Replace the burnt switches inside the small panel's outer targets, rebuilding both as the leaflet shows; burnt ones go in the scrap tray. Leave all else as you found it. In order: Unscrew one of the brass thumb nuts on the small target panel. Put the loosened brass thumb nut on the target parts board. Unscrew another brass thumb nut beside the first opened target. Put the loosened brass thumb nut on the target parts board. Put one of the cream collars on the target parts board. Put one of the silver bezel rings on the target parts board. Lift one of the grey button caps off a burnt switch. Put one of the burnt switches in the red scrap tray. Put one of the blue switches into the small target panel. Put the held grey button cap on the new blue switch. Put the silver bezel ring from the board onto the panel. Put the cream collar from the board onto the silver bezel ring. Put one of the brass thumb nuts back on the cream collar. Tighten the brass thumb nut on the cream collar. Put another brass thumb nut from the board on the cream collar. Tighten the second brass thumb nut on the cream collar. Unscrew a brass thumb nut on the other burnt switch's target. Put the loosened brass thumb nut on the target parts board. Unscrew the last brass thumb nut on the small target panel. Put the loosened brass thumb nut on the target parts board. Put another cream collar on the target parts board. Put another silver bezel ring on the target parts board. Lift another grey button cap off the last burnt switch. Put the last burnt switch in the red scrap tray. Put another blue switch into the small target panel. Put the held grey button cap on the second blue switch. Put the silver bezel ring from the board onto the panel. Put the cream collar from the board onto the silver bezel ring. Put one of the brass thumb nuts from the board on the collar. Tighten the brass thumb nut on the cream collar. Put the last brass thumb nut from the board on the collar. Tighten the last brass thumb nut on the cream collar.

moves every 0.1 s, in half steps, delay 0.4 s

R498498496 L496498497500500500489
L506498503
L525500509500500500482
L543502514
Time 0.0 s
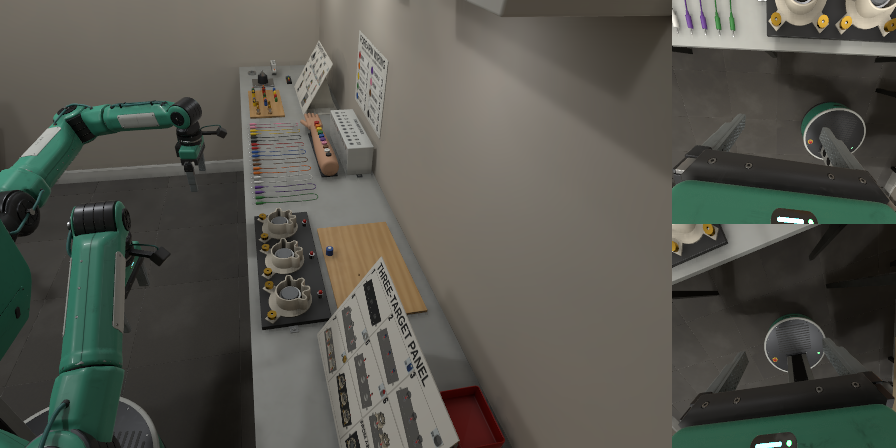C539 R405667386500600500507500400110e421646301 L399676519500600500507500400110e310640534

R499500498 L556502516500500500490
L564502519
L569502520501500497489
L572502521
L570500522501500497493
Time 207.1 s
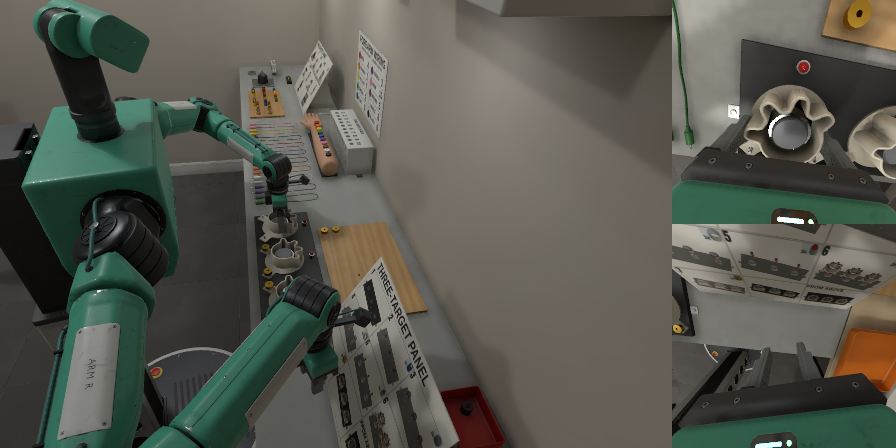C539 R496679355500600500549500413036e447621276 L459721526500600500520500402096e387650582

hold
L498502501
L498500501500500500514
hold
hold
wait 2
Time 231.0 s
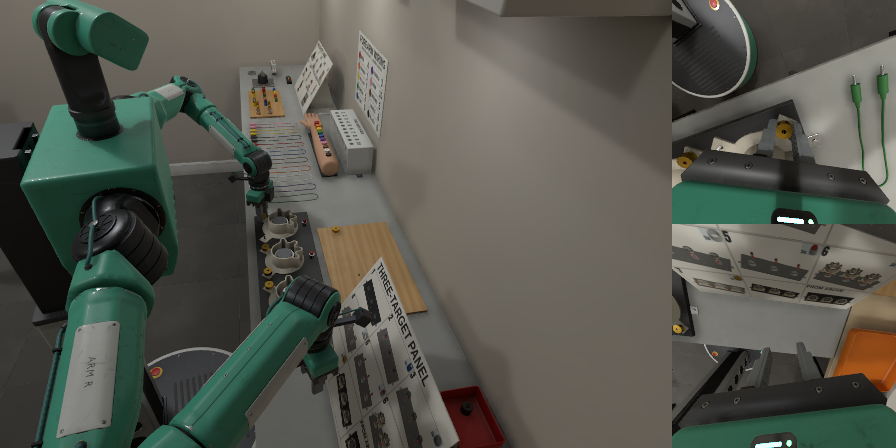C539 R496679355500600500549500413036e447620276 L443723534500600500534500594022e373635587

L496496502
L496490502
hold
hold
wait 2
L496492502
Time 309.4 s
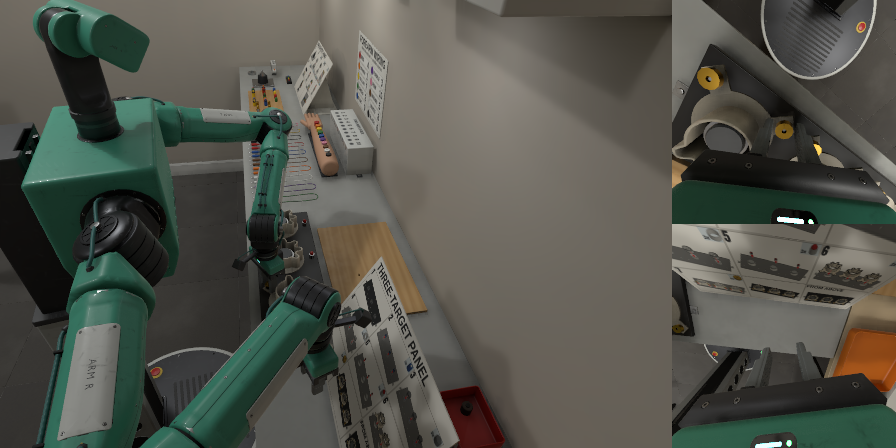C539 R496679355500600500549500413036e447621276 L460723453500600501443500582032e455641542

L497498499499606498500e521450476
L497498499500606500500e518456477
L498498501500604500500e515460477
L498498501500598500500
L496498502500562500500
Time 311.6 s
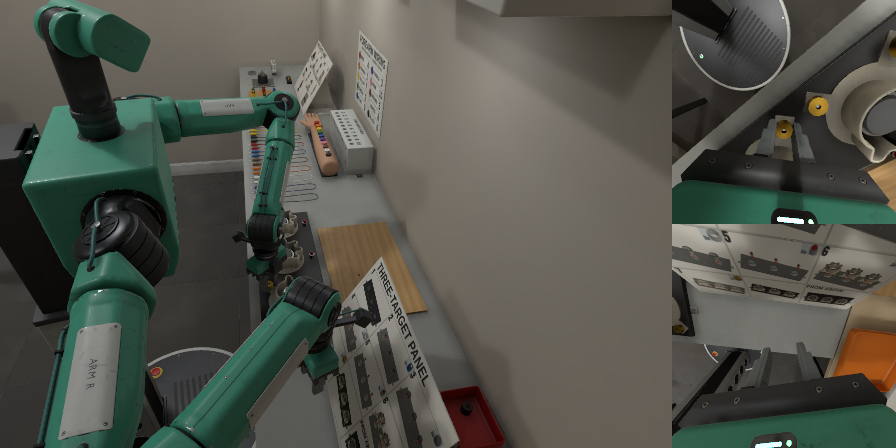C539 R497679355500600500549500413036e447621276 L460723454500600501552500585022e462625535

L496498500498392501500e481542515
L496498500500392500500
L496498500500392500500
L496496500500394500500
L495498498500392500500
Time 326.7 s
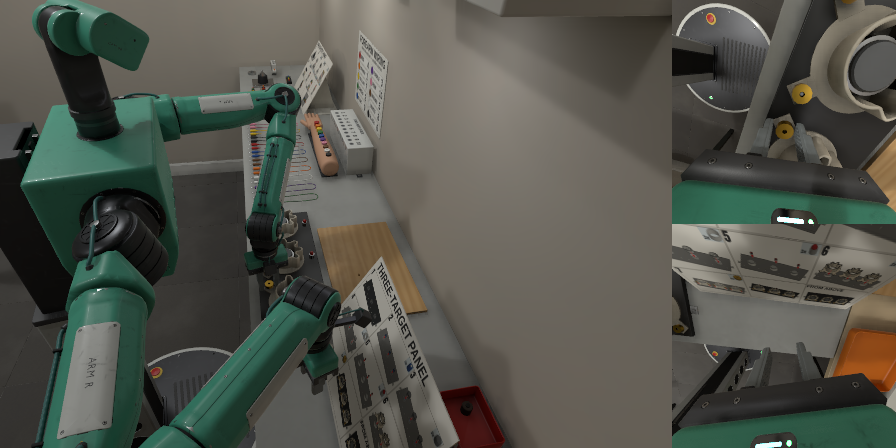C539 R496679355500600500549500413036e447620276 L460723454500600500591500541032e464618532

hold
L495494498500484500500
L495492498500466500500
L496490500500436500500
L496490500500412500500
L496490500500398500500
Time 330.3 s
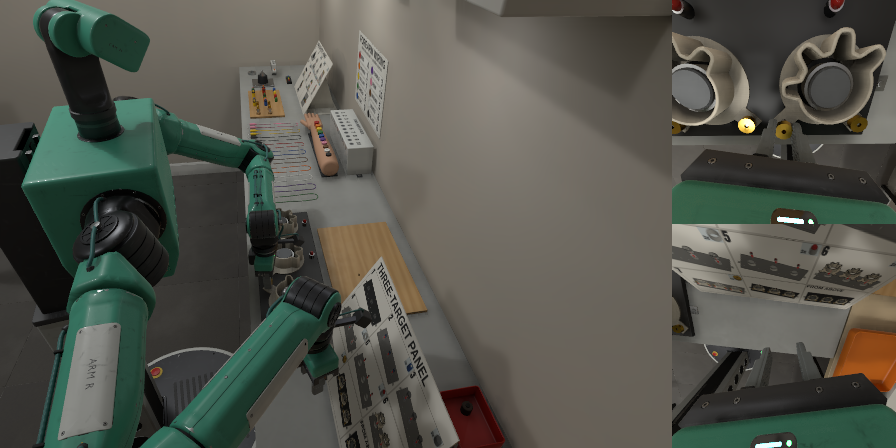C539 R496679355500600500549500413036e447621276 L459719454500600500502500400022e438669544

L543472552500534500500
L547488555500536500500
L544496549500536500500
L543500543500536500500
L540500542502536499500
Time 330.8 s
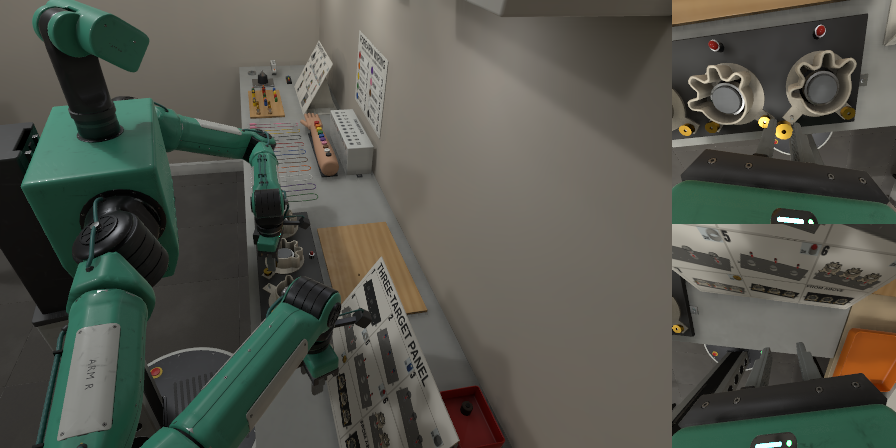C539 R496679355500600500549500413036e447621276 L465706459500600500488500401022e441661548

L538498543502538499500
L537498546499538498500
L535500545499536498500e491472523
L533498546500536500500
L532498544500536500500
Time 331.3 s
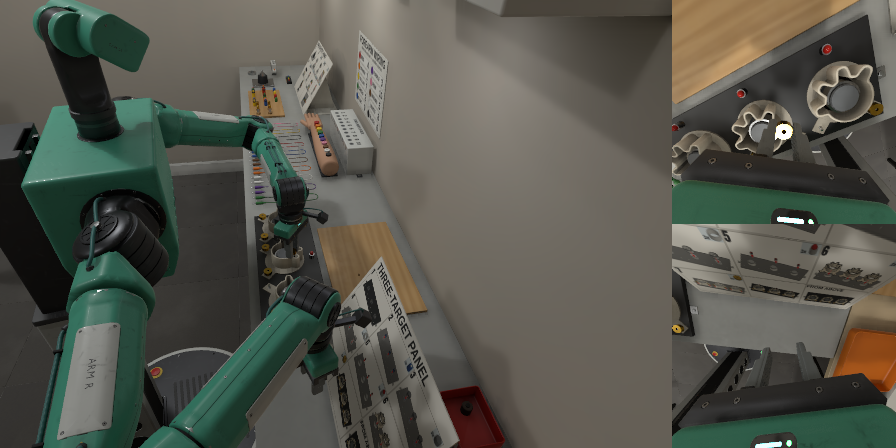C539 R496679355500600500549500413036e447621276 L477705472500600500456500410022e438653556

L532498544500536500500
L532498544502536499500
L535496545502536499500
L536496544499536498500
L537502546499538498500
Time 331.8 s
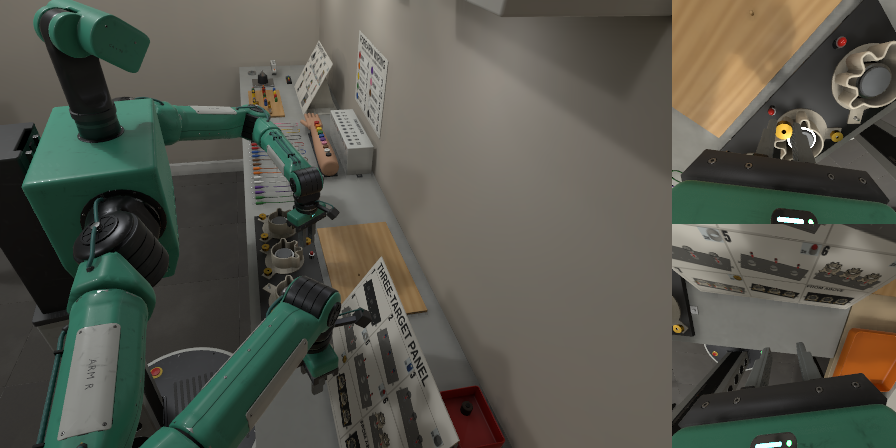C539 R496679355500600500549500413036e447621276 L486706484500600500428500430022e436646561

L538512548500536500500
L532534540500536500500
L523556526500534500500
L509568513501522497500
L501564506501510497500e502522490
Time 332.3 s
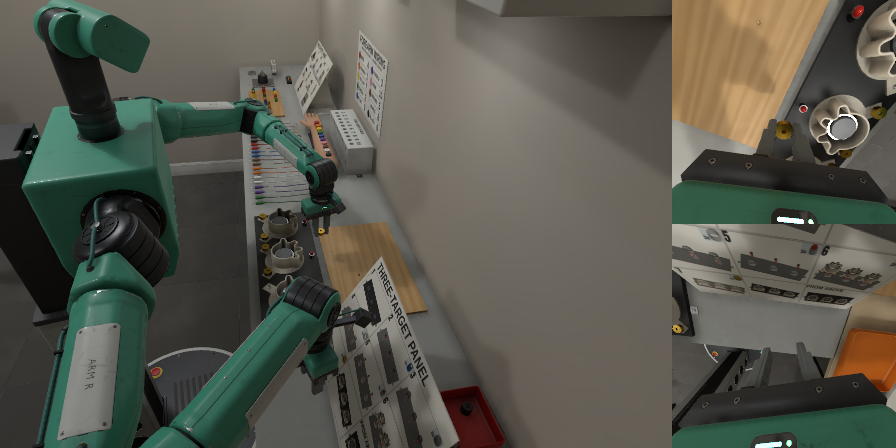C539 R496679355500600500549500413036e447621276 L497706496500600500409500459022e434642564

L496548502
L498534501
L498518501
L498504501
hold
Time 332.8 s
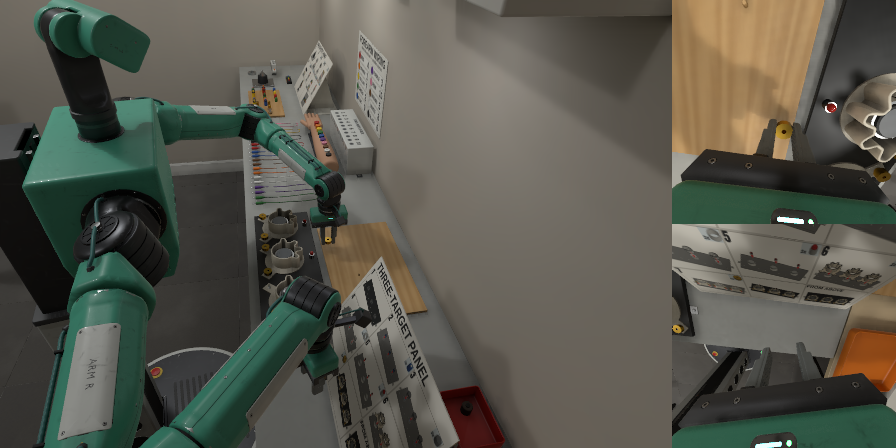C539 R496679355500600500549500413036e447621276 L501721501500600500402500479022e434646563

hold
L497502499
L497506499
hold
hold
L498500501
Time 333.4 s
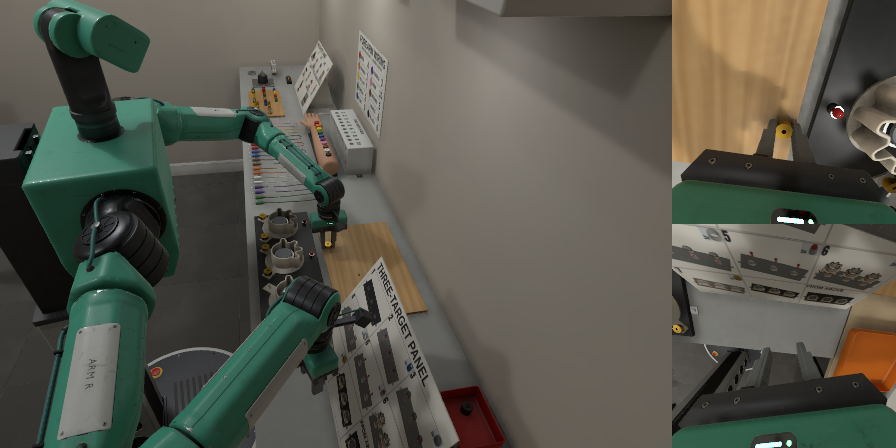C539 R496679355500600500549500413036e447621276 L501725501500600500402500478022e434648562

L498498501500500500515
L498498501500500500510
hold
hold
hold
hold
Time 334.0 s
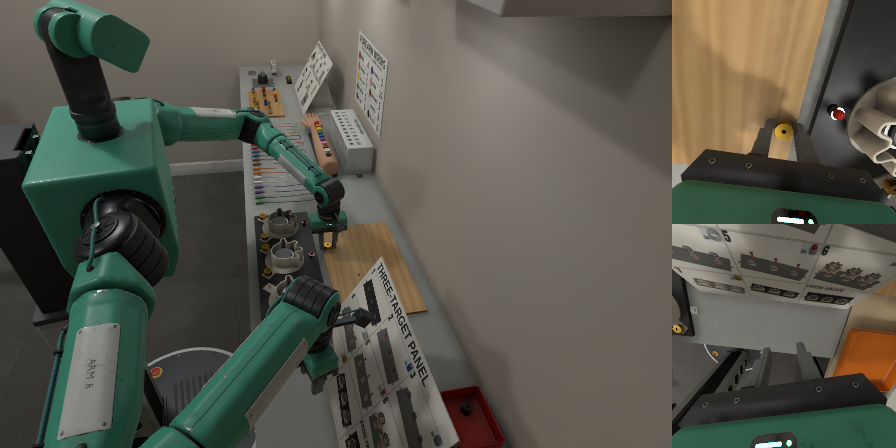C539 R496679355500600500549500413036e447621276 L501725500500600500402500478035e434649562

L497484499
L499466498
L499446498500504500500
L496434497500510500500
L492426489500528500500
L484428474498548501500
L474450455500560500500e519470493
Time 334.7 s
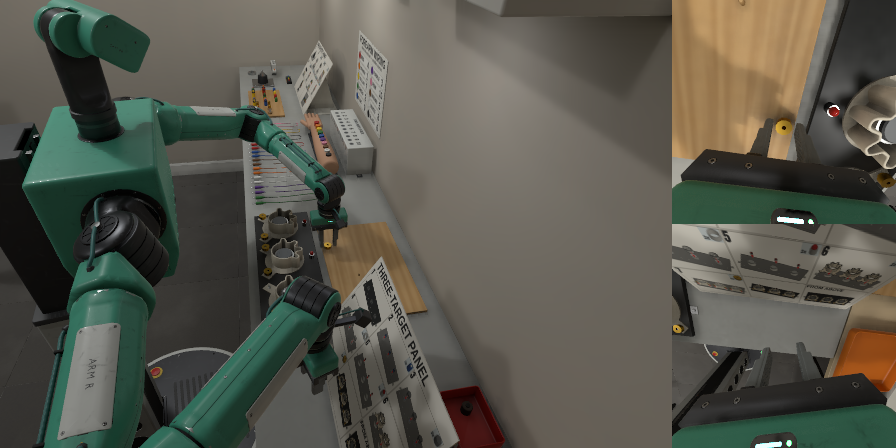C539 R496679355500600500549500413036e447621276 L501721500500600500402500479032e434647562

L467478441500564500500e524482485
L464494435500564500500
L467500441500562500500
L470500443500564500500
L471500445500564500500
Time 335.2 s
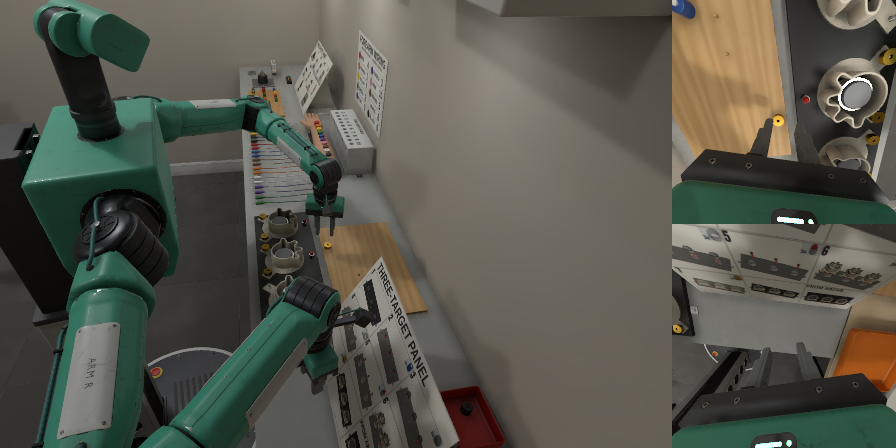C539 R496679355500600500549500413036e447621276 L497705491500600500403500523032e438638562

L471500445500564500500
L471502445500562500500
L472502447498562501500
L472500447498564501500
L472498447500562500500e530490466
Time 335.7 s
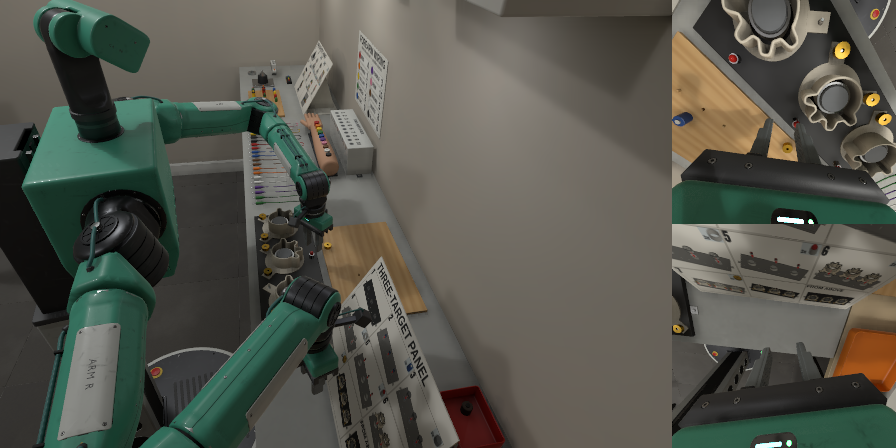C539 R496679355500600500549500413036e447621276 L489705475500600500432500573032e445638556

L472500447500562500500e531488464
L471500449500562500500
L471500449500564500500
L473500449500564500500
L472502447500562500500
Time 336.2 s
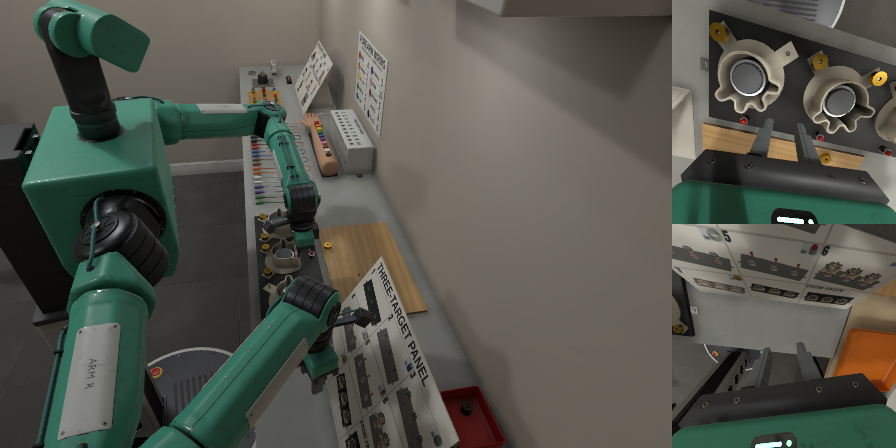C539 R496679355500600500549500413036e447621276 L483706462500600500478500598032e451637549

L469500444498562501500
L467494441498562501500
L467492436500564500500
L468496433499562498500
L468508433500562500500
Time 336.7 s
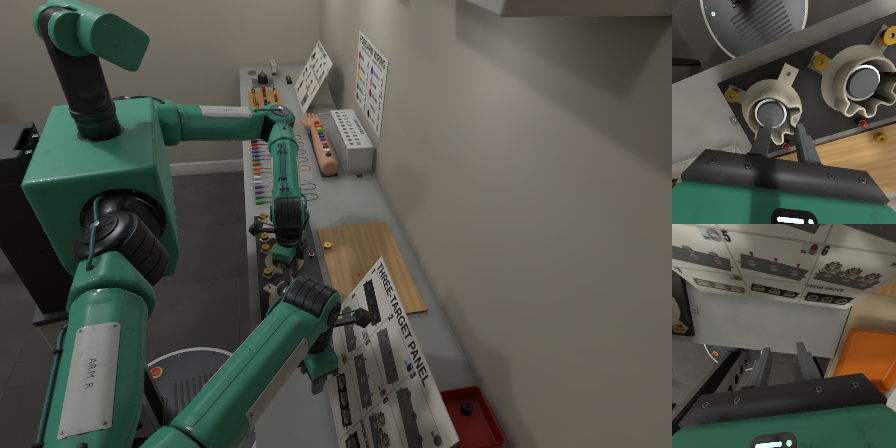C539 R496679355500600500549500413036e447620276 L476707448500600501536499593032e458636538

L470522439500560500500
L479540459498544501500
L485552481498528501500
L492548497
L495534503499504498500
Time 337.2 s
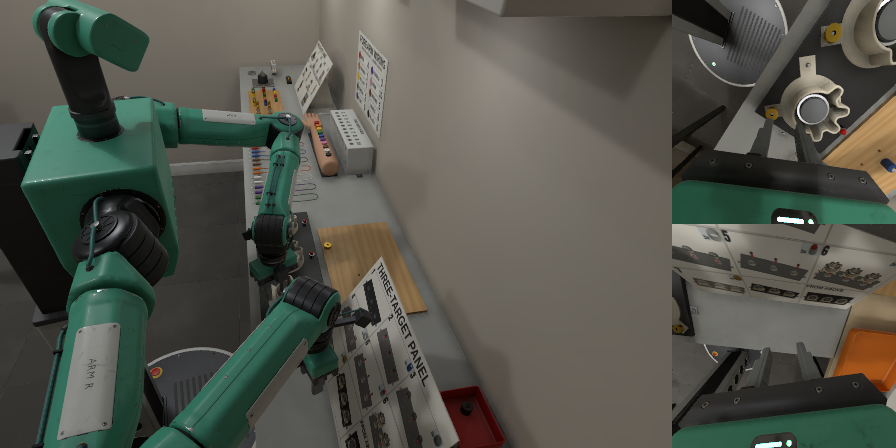C539 R496679355500600500549500413036e447620276 L468707430500600501582500557032e466635523

L496518505
hold
hold
hold
hold
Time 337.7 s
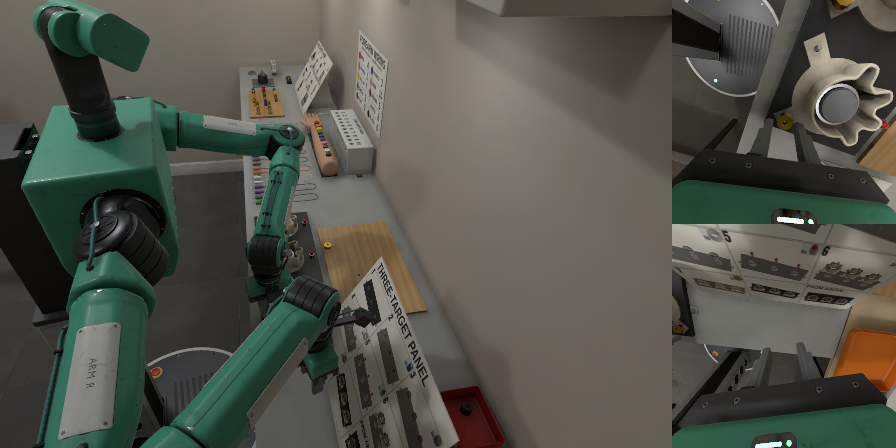C539 R496679355500600500549500413036e447620276 L465719426500600500591500541032e467641516

hold
L501498502
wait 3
L496508502
L495518503
L495522503
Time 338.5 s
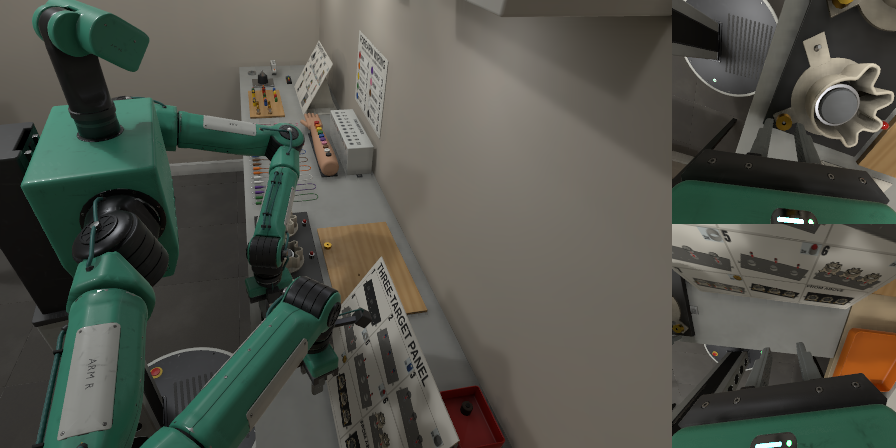C539 R496679355500600500549500413036e447620276 L466719426500600500591500541032e467641516

L495520503
hold
L498502501
hold
hold
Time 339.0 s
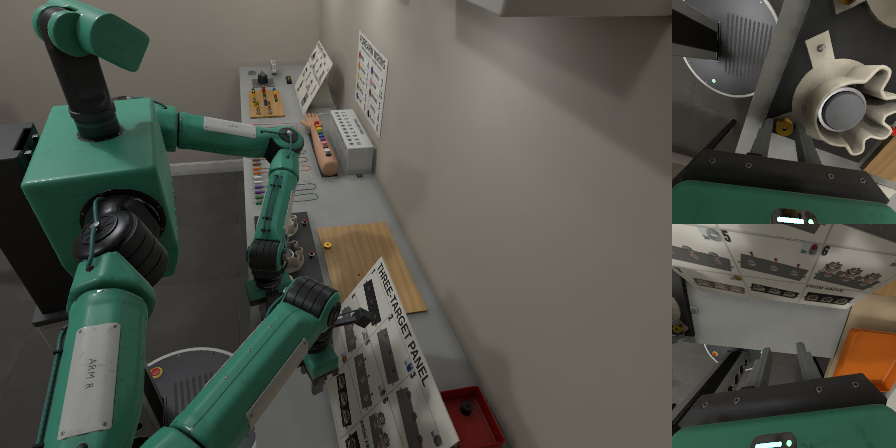C539 R496679355500600500549500413036e447620276 L465723427500600500591500541032e466643516

L498498501500500500468
hold
L496498500
hold
hold
hold
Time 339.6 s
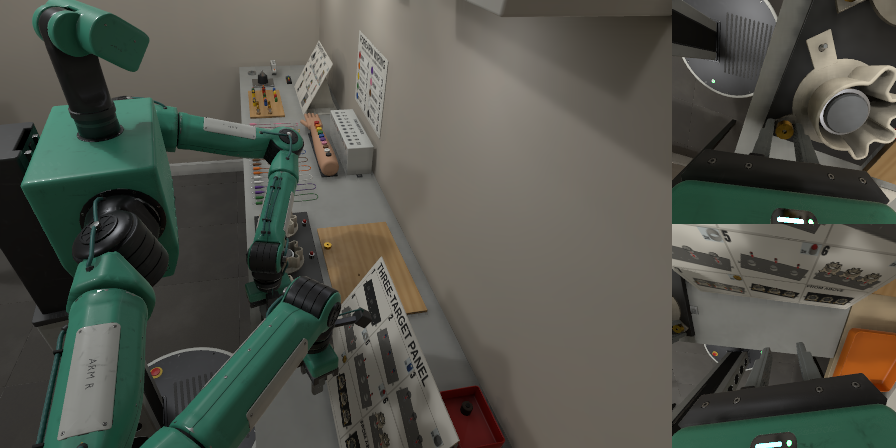C539 R496679355500600500549500413036e447620276 L466724427500600500591500541024e466644516

L496498500500456500500
L496498500500412500500
L496498500498396501500
L496498500498394501500
L496498500500392500500
L496498502500394500500
L495498503500394500500
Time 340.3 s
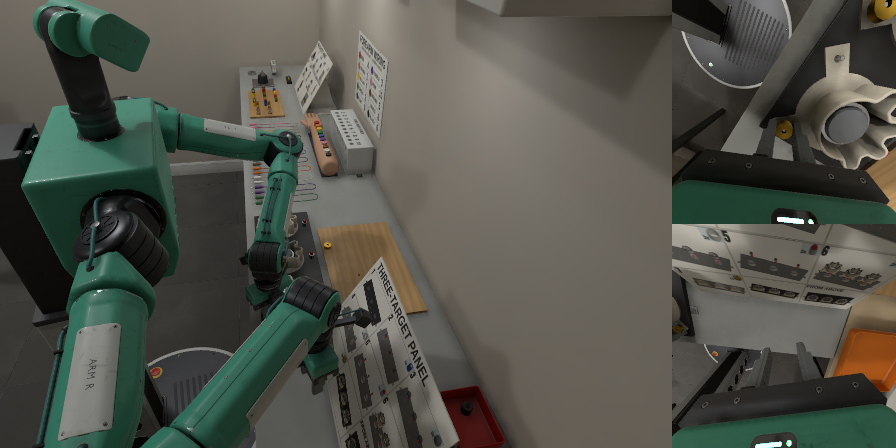C539 R497679355500600500549500413036e447620276 L466724427500600500574499567022e465647517

L495498503500392500500
L495498503500394500500
L494498501500394500500
L494498501500392500500
L496498500500392500500
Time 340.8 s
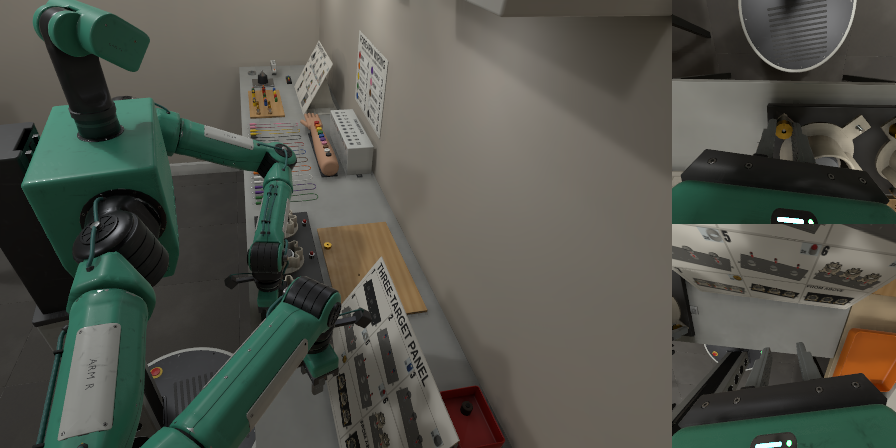C539 R496679354500600500549500413036e447620276 L465723427500600500476500597022e458661519

L496498500498392501500
L496498500498394501500
L496498502500394500500
L495498503500394500500
L495498503500394500500e477532490
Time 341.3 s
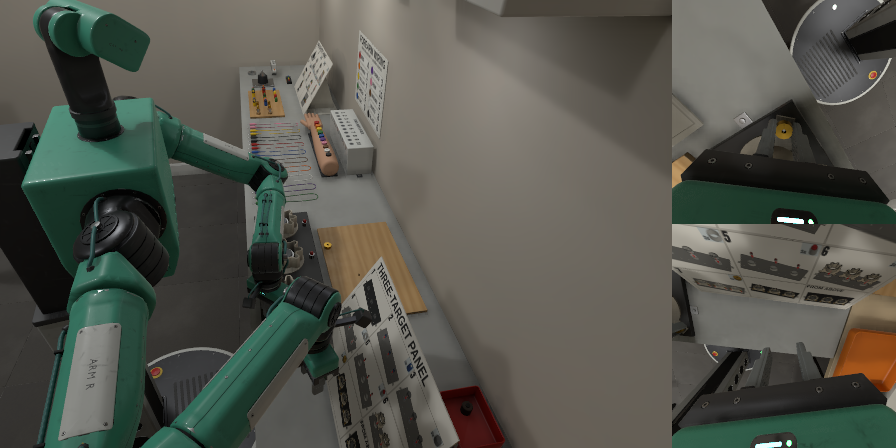C539 R497679355500600500549500413036e447620276 L465723427500600501410500543022e452672518

L495498503500394500500e491514496
L495498503500392500500e497504499
L495498503500394500500e503498501
L495498503500394500500e504496503
L495498503500394500500e500500500
